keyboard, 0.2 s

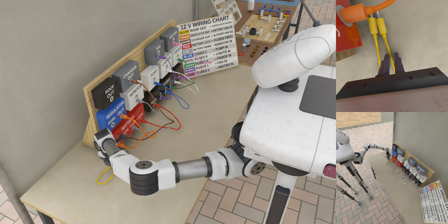R -276 1037 949, 8 98 19, 91 0 -41, 13. Base. Camera 1051, -3 61 79, 100 4 0

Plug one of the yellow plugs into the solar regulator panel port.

> d5 s1 e1
